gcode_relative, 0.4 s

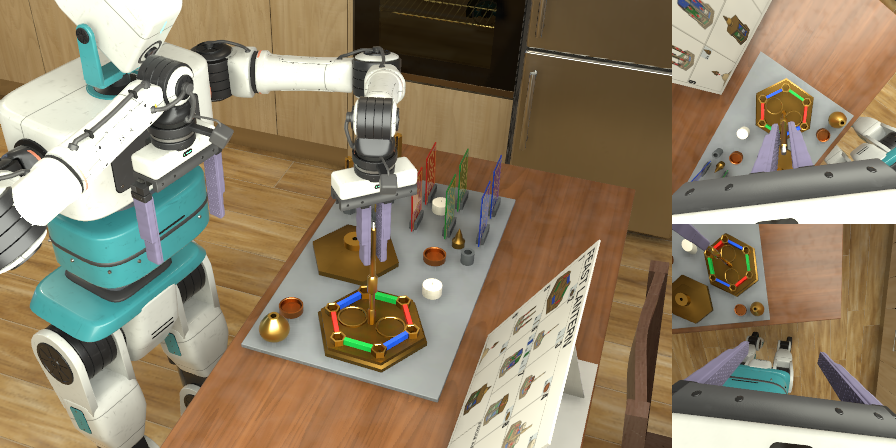R 289 -97 1168, 0 0 -100, 0 -100 0, 128. L 489 124 1066, 1 -1 -100, -57 -82 0, 17. Base. Camera 1096 -835 1997, -46 65 -61, 82 57 -1

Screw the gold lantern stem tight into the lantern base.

T2 G91 G1 X0.0 Y0.0 Z0.0 A0.0 B0.0 C0.0 S14.3
